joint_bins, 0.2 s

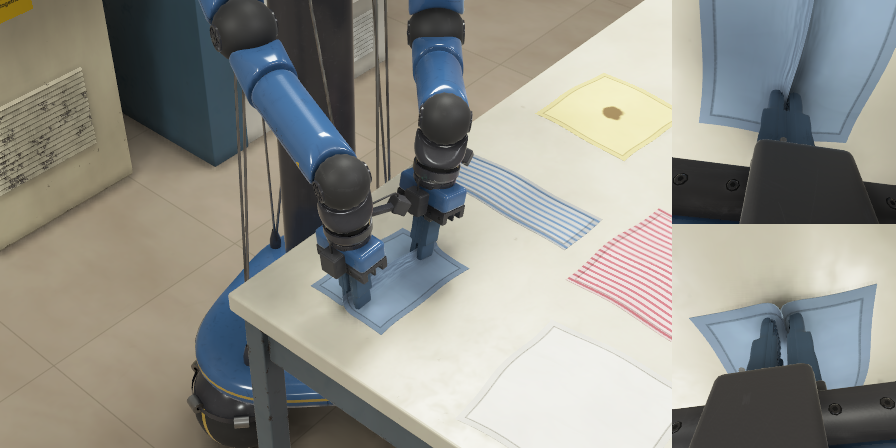R joints -25 44 39 5 -85 73, 596 53 875, -6 7 -100, -75 -67 0, 11. L joints -4 6 98 8 -96 -43, 500 158 876, 14 -14 -98, -75 -66 -1, 3. Torso joints 745. Camera 1798 10 2015, -77 1 -64, 4 100 -3

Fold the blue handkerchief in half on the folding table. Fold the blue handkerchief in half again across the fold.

128 126 131 127 127 128 16 129 128 128 128 128 127 15 128
